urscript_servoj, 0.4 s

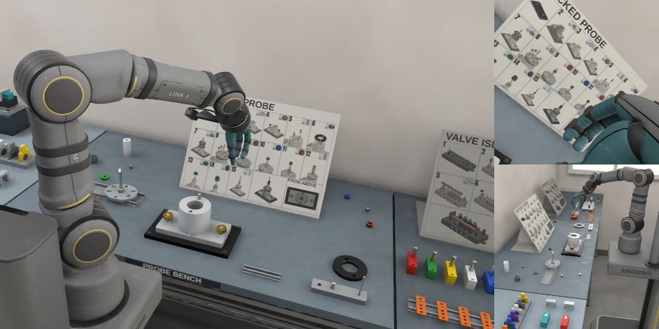R joints 39 -12 2 119 25 41 -42, 400 -178 1102, 1 -1 -100, 99 -17 1, 22, tips 13 22 104, 20 57 105, 5 57 105. Torso joints 562. Base. Camera -496 -399 1592, 86 19 -48, 26 -96 9
servoj([0.6752, -0.2041, 0.0353, 2.0721, 0.4378, 0.7138, -0.7272])
rq_move(186)
set_thumb([0.013, 0.022, 0.104])
set_index([0.020, 0.057, 0.105])
set_middle([0.005, 0.057, 0.105])
set_torso([0.562])
set_base([0.000, 0.000, 0.0000])

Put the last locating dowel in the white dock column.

servoj([0.7683, 0.0870, -0.1991, 1.9929, 0.7501, 0.7051, -1.2962])
rq_move(185)
set_thumb([0.013, 0.023, 0.104])
